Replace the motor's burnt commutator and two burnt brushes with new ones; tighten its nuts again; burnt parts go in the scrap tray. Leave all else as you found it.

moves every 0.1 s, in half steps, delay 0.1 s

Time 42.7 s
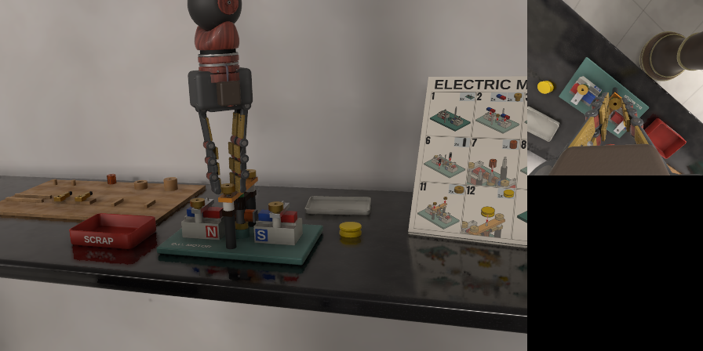C515 R482557476500600500413501450024e424412432

R496496498502382499500
R496496498499380498496
R496496498499378498500
R496496498500378500500
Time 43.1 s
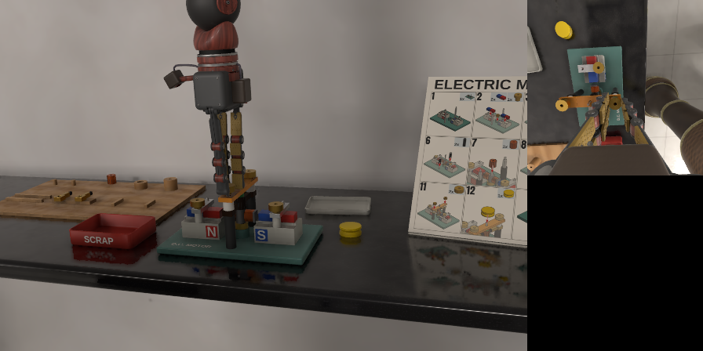C515 R482557476501600501481501402024e423412432

R498496497500380500500
R498496497500380500500
R496496498500378500500
R497496499499378498500
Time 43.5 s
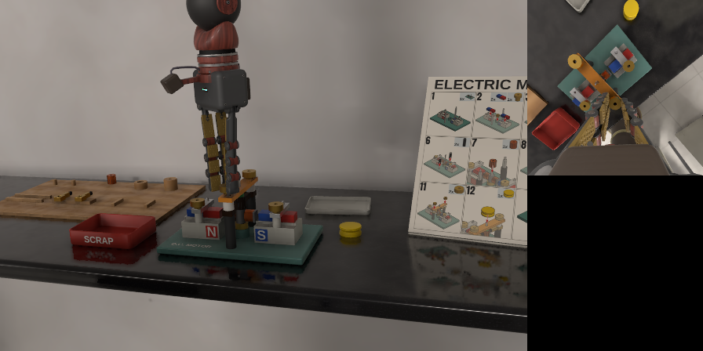C515 R482557476501600501564500423024e424412432

R497496499499380498500
R497496499499380498500
R497496499499378498500
R496496498499378498500
